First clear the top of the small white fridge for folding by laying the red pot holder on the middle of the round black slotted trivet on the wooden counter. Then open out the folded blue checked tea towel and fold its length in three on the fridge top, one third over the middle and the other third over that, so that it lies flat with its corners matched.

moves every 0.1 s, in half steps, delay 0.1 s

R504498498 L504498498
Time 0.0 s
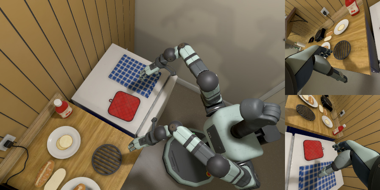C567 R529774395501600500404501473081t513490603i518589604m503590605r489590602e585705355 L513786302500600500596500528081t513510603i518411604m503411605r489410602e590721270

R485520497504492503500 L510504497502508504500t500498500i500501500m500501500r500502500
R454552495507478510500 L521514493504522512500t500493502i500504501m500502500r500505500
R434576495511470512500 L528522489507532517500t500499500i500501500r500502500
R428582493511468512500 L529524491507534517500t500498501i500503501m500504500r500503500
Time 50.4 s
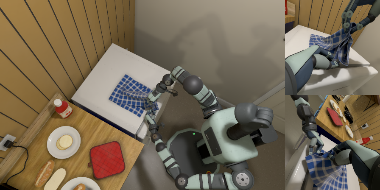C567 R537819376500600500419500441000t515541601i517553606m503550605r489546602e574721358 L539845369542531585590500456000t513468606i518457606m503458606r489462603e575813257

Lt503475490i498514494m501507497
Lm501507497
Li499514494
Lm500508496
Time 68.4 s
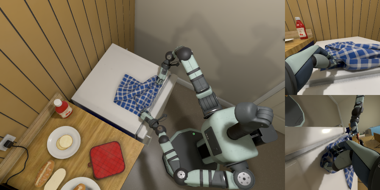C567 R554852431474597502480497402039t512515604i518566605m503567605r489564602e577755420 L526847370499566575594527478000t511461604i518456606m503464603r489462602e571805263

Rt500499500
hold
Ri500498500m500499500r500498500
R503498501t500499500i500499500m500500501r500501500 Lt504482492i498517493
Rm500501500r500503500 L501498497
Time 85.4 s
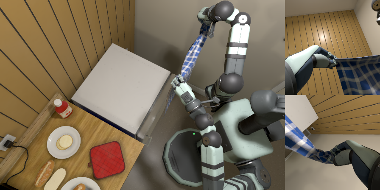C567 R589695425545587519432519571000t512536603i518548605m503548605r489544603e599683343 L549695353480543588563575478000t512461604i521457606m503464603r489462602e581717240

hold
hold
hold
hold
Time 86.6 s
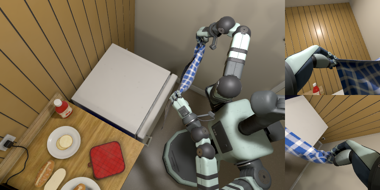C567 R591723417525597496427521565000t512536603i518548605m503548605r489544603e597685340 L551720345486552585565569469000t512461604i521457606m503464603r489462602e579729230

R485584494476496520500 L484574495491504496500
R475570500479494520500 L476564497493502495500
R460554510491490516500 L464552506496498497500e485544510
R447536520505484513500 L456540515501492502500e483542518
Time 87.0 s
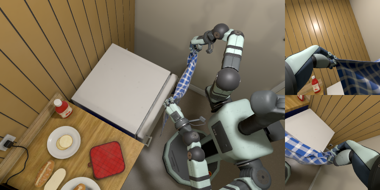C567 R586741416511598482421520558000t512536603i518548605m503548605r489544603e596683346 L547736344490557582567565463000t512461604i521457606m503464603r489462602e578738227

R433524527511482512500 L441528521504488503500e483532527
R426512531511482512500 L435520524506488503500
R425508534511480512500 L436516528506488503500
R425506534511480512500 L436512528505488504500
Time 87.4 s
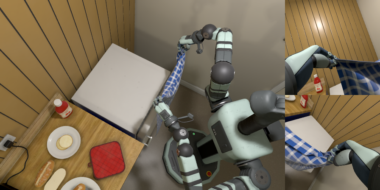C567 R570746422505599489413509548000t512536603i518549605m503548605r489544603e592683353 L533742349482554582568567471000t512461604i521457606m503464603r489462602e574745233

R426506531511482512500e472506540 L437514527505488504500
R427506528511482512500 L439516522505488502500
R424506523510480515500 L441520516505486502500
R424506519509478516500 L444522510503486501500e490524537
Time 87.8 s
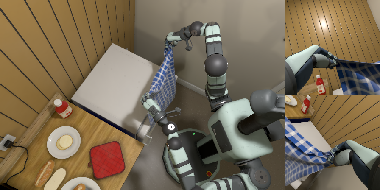C567 R553748430497600497406499535000t512536603i518549605m503548605r489544603e587684362 L519746355474551582569569479000t512461604i521457606m503464603r489462602e571749242

R427506512508476519500 L449524507502486499500
R430506509506476519500 L452526503502484499500
R429506507504474520500 L454528500502484499500
R428504505505474522500 L455528497501484497500
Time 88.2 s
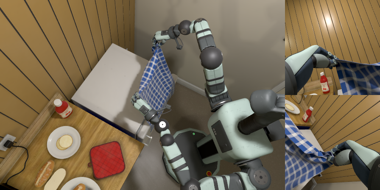C567 R536749433485599500403485518000t512536603i518549605m503548605r489544603e584685371 L507752356465551579571569487000t512461604i521457606m503464603r489462602e569753249

R427506503505474522500 L454530495501486497500
R428506505504476520500 L455530497501486497500m501502499
R428506505504476520500 L455530497501484497500
R428506505506474519500 L455530497501484497500e501522536
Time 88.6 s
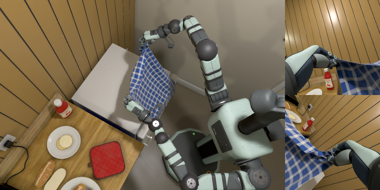C567 R518751434470595499405470498000t512536603i518549605m503548605r489544603e582689383 L496759356458551575573568495000t512461604i521457606m504464603r489462602e569755255

R428506505506474519500 L455530497502484499500
R426506506505474522500 L453530498502484499500
R426504506505474522500 L455528497501486497500
R433506507504476520500 L460528497501486497500
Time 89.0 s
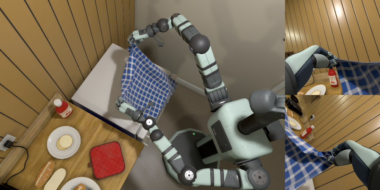C567 R501753435457590496412457479000t513536603i518549605m503548605r489544603e579697396 L485765355451551570574567504000t512461604i521457606m504464603r489462602e569759263

R461502503502486512500 L476518497
R488500499
R503494494 Li495515493
hold
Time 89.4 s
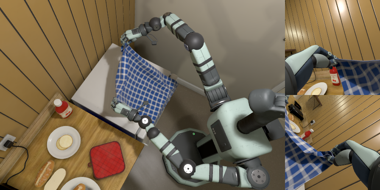C567 R493754437451587493418452471000t513536603i518549605m503548605r489544603e576705404 L480769356448551568575566507000t512461604i521457606m504464603r489462602e569761268

hold
hold
R501500502 L501500502
R500500500 L500498500
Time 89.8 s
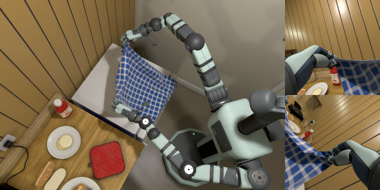C567 R493754436451587493418451471000t513536603i518549605m503548605r489544603e576705404 L480769355448551568575566508000t512460604i521456606m504463604r489462602e569761269

hold
L505496497
R505496497
hold
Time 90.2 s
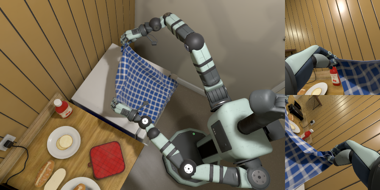C567 R493754436451587493418451471000t513536603i518549605m503548605r489544603e576705404 L480769355448551568575566508000t512460604i521456606m504463604r489462602e569761269

hold
hold
L504498498
hold
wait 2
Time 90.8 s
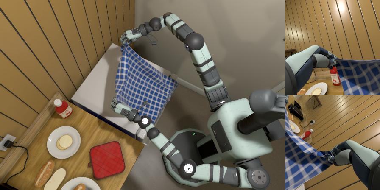C567 R493754436451587493418451471000t513536603i518549605m503548605r489544603e576705405 L480769355448551568575566508000t512460604i521456606m504463604r489462602e569761269

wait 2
R535492493494512494500 L523486497500506500500
R569484490487526489500 L542472493498514501500
R584476484484532488500 L552464488499516503500
R584478484484532488500 L553466489499516503500e498490462
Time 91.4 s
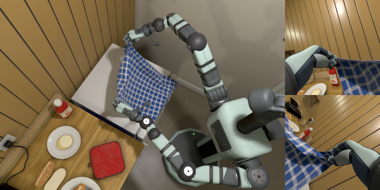C567 R499753436454589493413454481000t513536603i518549605m503548605r489544603e579699399 L484766356451552570575566503000t512460604i521456606m504463604r489462602e569759264

R580482488485530485500 L551468493499518503500e498490467
R579486494484530484500 L546472498498518501500e501492468
R579486494482530484500 L545470499498518501500
R579482491483530486500e515476444 L548470497498518501500
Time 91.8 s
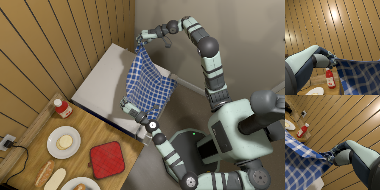C567 R517749433462592492408462507000t512536603i518549605m503548605r489544603e585689386 L494760354459552575574567494000t512460604i521456606m504463604r489462602e569757255

R580480488483532486500e503486442 L551468493497516504500
R582482487483532486500e504488445 L553468492499518503500
R583484489485530485500e513486452 L553472494498518501500
R585490493485530485500e517488459 L558476498498518501500
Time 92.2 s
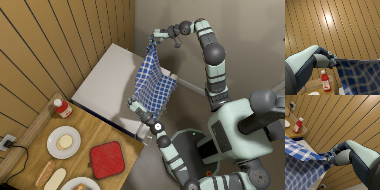C567 R534746432468594489409474533000t512536603i518549605m503548605r489544603e588685374 L505754354468552579571568484000t512460604i521456606m504463604r489462602e569754248

R587494496485532490500e517490461 L564480500496516500500
R589500497488536495500 L569484501495516498500
R591502496489536497500 L573486501496518497500
R596506496489536497500e503498471 L578488501496518497500
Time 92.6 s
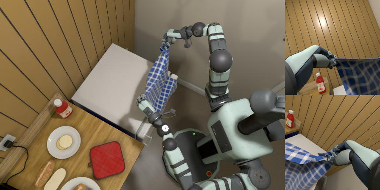C567 R552745431472595486419484556000t512536603i518549605m503548605r489544603e593682365 L518750354478554581569567473000t512460604i521456606m504463604r489462602e570750243

R596508496489536497500e489504479 L580492500495516498500
R592508498491536496500e495502482 L579494503495516498500
R593508500491536496500e507498483 L580494504496518497500
R593508500492534498500e511498487 L579492503495516496500
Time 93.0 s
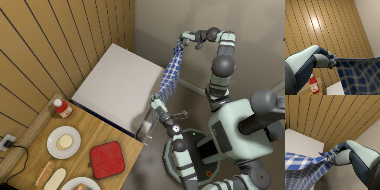C567 R572746430470595487437491577000t512536603i518549605m503548605r489544603e594682360 L534748355489557581566565463000t512460604i521456606m504463604r489462602e572747238

R584510500492530498500 L572494502495514498500
R571508500495524498500 L561496503495512498500
R556508502496520497500e515496494 L549498503496510497500
R548510504497518499500e515496494 L543500504499508498500
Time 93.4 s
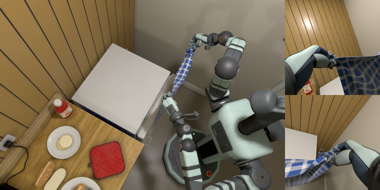C567 R589749430469594488456496590000t512536603i518548605m503548605r489544603e597681358 L549747356499560580563562454000t512460604i521456606m504463604r489462602e573744237

R545510503499516498500 L540502503497508499500
R545508503499514498500 L539502504497508499500
R530504502 L526500502
hold
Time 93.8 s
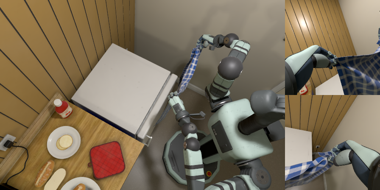C567 R598751431468594491467498594000t512536603i518548605m503548605r489544603e600681358 L557748357504562579561561449000t512460604i521456606m504463604r489462602e573742237

hold
hold
hold
hold
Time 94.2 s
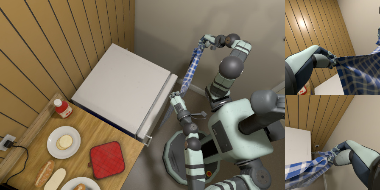C567 R600751432468594491468498595000t512536603i518548605m503548605r489544603e600680358 L559748358505562579561560449000t512460604i521456606m504463604r489462602e573742237

hold
R505496497500502500500 L505498497
hold
R503498496500500500500
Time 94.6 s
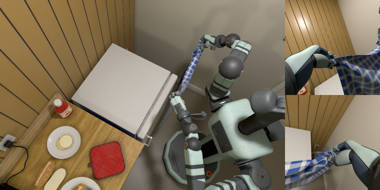C567 R600751432468594491468498595000t512536603i518548605m503548605r489544603e600680358 L559748357505562579561560449000t512460604i521456606m504463604r489462602e573742237

hold
hold
hold
L504498498
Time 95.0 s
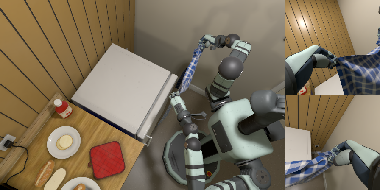C567 R600751431468594491468499595000t512536603i518548605m503548605r489544603e600681357 L559748357505562579561560449000t512460604i521456606m504463604r489462602e573742237

hold
hold
hold
hold
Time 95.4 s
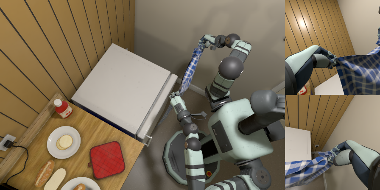C567 R600751431468594491468499595000t512536603i518548605m503548605r489544603e600681358 L559748357505562579561560449000t512460604i521456606m504463604r489462602e573742237

hold
hold
hold
hold
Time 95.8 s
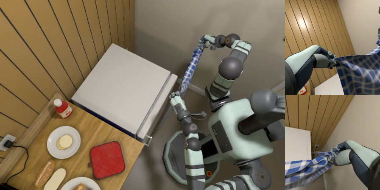C567 R600751431468594491468499595000t512536603i518548605m503548605r489544603e600681358 L559748357505562579561560449000t512460604i521456606m504463604r489462602e573742237

hold
hold
hold
hold
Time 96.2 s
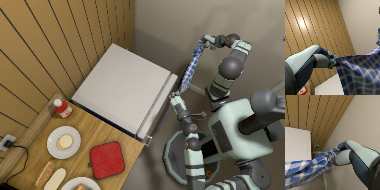C567 R600751431468594491468499595000t512536603i518548605m503548605r489544603e600681358 L559748357505562579561560449000t512460604i521456606m504463604r489462602e573742237

hold
hold
hold
hold
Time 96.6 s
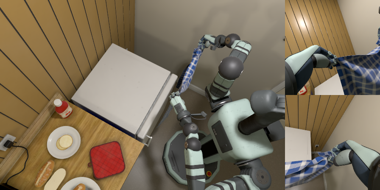C567 R600751431468594491468499595000t512536603i518548605m503548605r489544603e600681358 L559748357505562579561560449000t512460604i521456606m504463604r489462602e573742237

hold
hold
hold
hold
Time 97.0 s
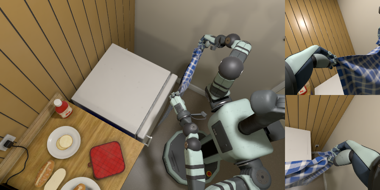C567 R600751431468594491468499595000t512536603i518548605m503548605r489544603e600681358 L559748357505562579561560449000t512460604i521456606m504463604r489462602e573742237

hold
hold
hold
hold
